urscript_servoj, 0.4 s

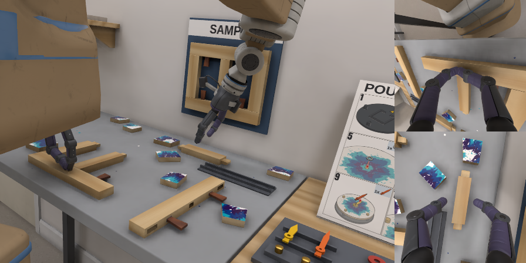R joints 79 27 -81 42 -72 10 119, 536 -258 886, 13 38 -92, 96 -27 3, 52, tips 0 -35 146, 0 34 146. L joints 84 9 -109 99 -47 0 66, 282 -12 849, -16 -40 -90, 34 84 -43, 0, tips 0 0 142, 0 -8 146. Torso joints 529. Base. Camera -248 -392 1125, 94 19 -28, 22 -97 10
servoj([1.3871, 0.4692, -1.4122, 0.7407, -1.2522, 0.1744, 2.0826]) # right
rq_move(150) # right
set_thumb([0.000, -0.035, 0.146]) # right
set_index([0.000, 0.034, 0.146]) # right
servoj([1.4578, 0.1494, -1.9088, 1.7274, -0.8265, -0.0070, 1.1469]) # left
rq_move(255) # left
set_thumb([0.000, 0.000, 0.142]) # left
set_index([0.000, -0.008, 0.146]) # left
set_torso([0.529])
set_base([0.000, 0.000, 0.0000])

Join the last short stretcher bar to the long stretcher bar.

servoj([1.3758, 0.4560, -1.3898, 0.6871, -1.2440, 0.1648, 2.1508]) # right
rq_move(149) # right
set_index([0.000, 0.035, 0.146]) # right
servoj([1.4411, 0.1342, -1.9208, 1.7053, -0.8212, -0.0165, 1.1394]) # left
set_thumb([0.000, -0.024, 0.127]) # left
set_index([0.000, 0.035, 0.114]) # left
set_base([0.000, 0.000, 0.0004])
